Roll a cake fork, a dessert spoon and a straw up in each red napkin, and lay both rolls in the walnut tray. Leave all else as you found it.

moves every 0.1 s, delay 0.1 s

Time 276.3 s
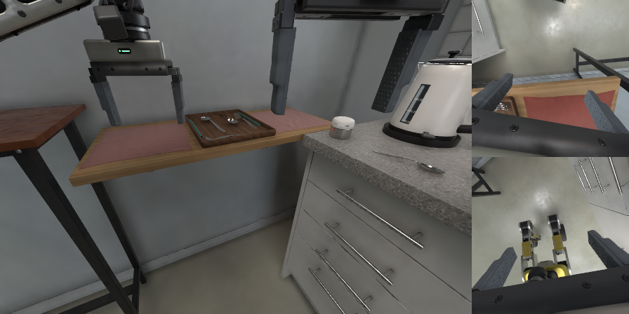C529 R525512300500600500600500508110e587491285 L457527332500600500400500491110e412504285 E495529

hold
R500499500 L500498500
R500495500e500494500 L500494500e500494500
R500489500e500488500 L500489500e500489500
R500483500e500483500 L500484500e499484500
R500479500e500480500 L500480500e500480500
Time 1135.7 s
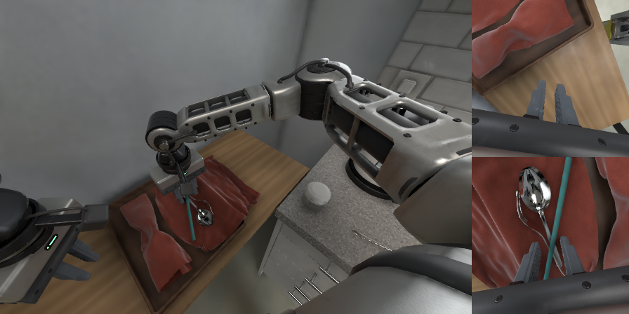C545 R465602316499600501425500434028e536533327 L436586270500600500501500400016e375520233 E478545

R497480504505498505500
R496482504505498505500
R497487503505498504500
R498491502503499503500e503491500
R499496501
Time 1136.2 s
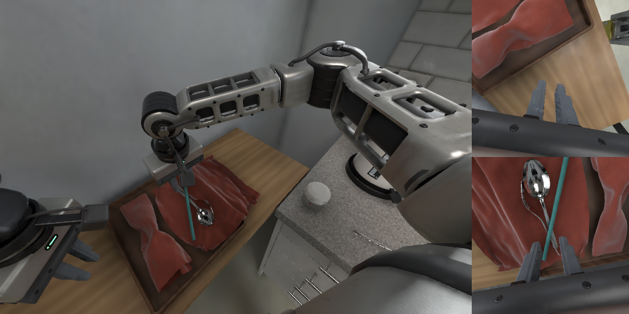C545 R464593318491599510428500431028e539527328 L436586270500600500501500400016e375520233 E478545

hold
R500500500500500500500
hold
hold
R499501501501502500500
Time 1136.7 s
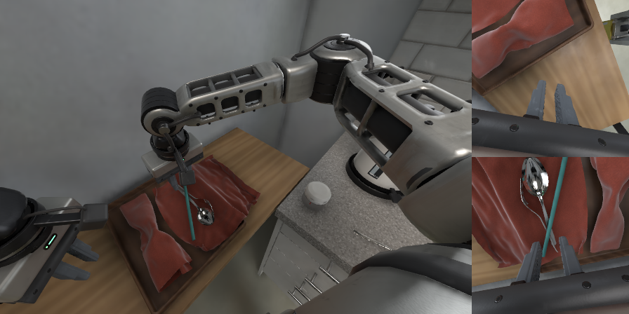C545 R464591319490599510428500431028e539526328 L436585270500600500501500400016e375520233 E478545

R498501503501505501503
R496502506502508501500
R496504508503510501494
R495506510503512502500
R495507511503513502492
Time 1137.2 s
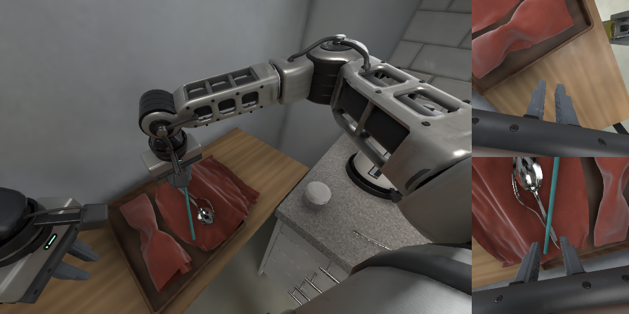C545 R462593321490598515419501441023e537527327 L436585270500600500501500400016e375520233 E478545

R495509511503514502500
R495511511503514502500
R496513511503512501500
R497516510502509501500
R498516508501506501500
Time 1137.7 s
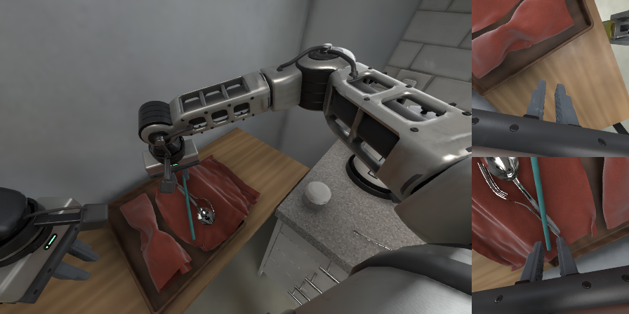C545 R460599327492597522407501463021e534531327 L436585270500600500501500400016e375520233 E478545

R499514506500504500503
R499508503500502500500
hold
R500500500500500500496
hold
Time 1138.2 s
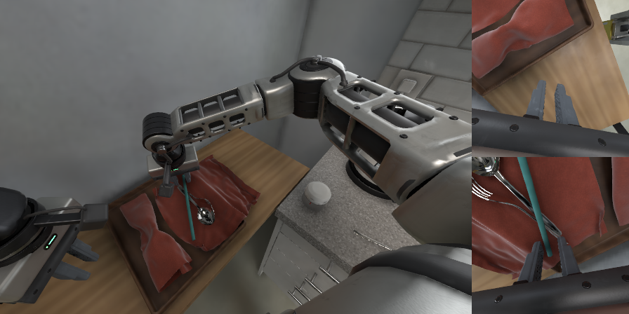C545 R459604329493597523405500468023e533533327 L436585270500600500501500400016e375520233 E478545

hold
hold
R502501501500500500496
R503502501
R502502501500500500495
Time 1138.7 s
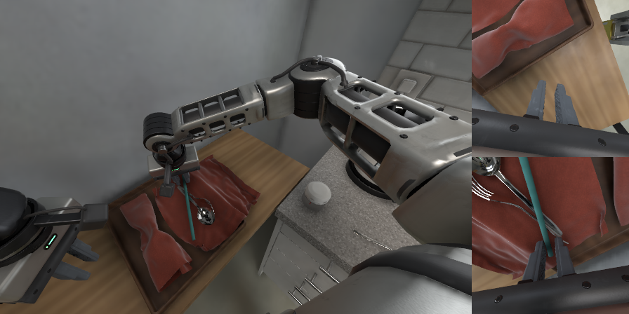C545 R460604330493597523405501468016e533533327 L436585270500600500501500400016e375520233 E478545

hold
R500500500500500500497
hold
R500500500500500500497
hold
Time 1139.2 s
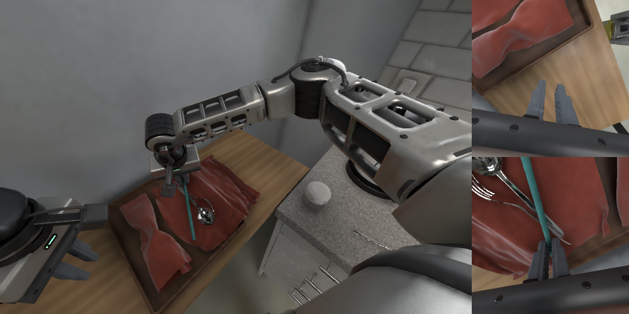C545 R460604330493597523405501468007e533533327 L436585270500600500501500400016e375520233 E478545

hold
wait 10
R501495500499500500500
R501491500498499500500
R501487501497499499500
R502487501495498498500
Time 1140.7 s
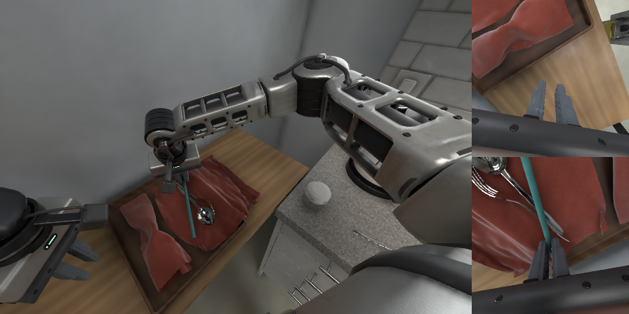C545 R460601330493598520406500467007e534532327 L436585270500600500501500400016e375520233 E478545

R502490501496494499500
R502496502498489499500
R502498503498486499500
R503499503498485499500
R503500503499485499500
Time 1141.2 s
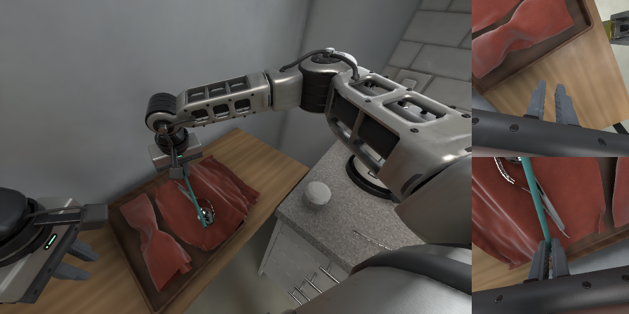C545 R462598331492599513414500448007e537531327 L436585270500600500501500400016e375520233 E478545

R503501503499486500500
R503505503499486500500
R504510503500486500500
R503514502500491500500
R502515501500496500500
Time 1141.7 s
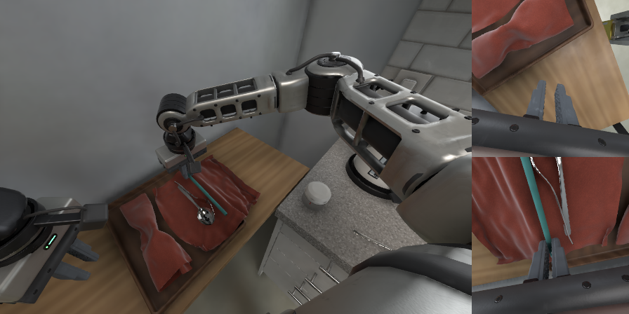C545 R463602333490599510429500429007e540533328 L436585270500600500501500400016e375520233 E478545

R501514501
R500510500
R500505500
hold
hold
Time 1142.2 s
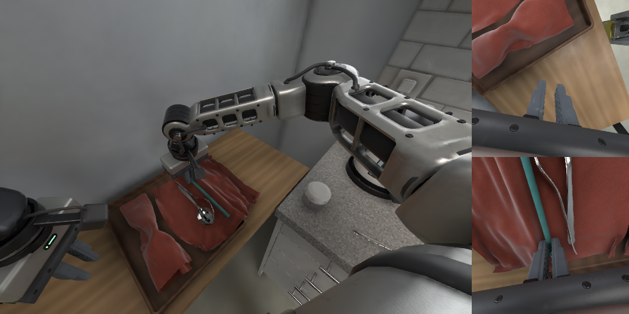C545 R464606333490599510430500428007e540536328 L436585270500600500501500400016e375520233 E478545

hold
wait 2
R500500500500500500504
hold
R500500500500500500505
hold
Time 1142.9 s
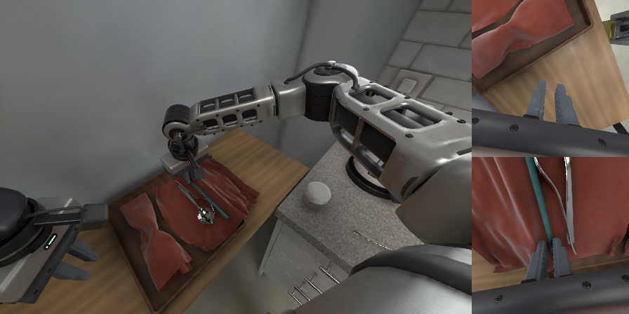C545 R464606333490599510430500428016e540536328 L436585270500600500501500400016e375520233 E478545

hold
hold
hold
hold
R499495500500499500500
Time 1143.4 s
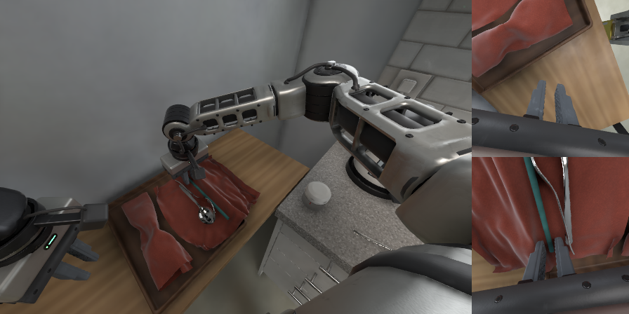C545 R464606333490599510430500428015e540536328 L436585270500600500501500400016e375520233 E478545

R499491499
R498487499501497500500
R495487498501495501505
R488490493502492502500
R483495490502489503500
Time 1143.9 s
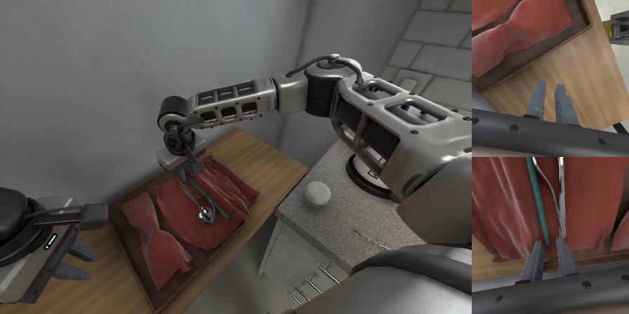C545 R461601331487599511436500423021e539533328 L436585270500600500501500400016e375520233 E478545

R482499491502490503500
R486503494501492502500e489500498
R491506498501495501500
R495508500501498501503
R498506500500499500500
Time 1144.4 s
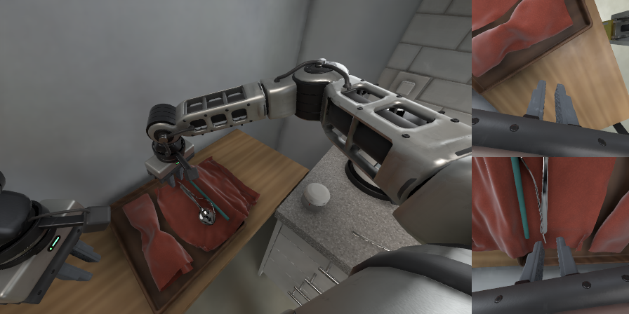C545 R454604329483598512447500416023e534535327 L436587270500600500501500400016e375521233 E478545

R500502500500500500495
hold
hold
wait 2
R501500503500502500500
R503501505499503500503
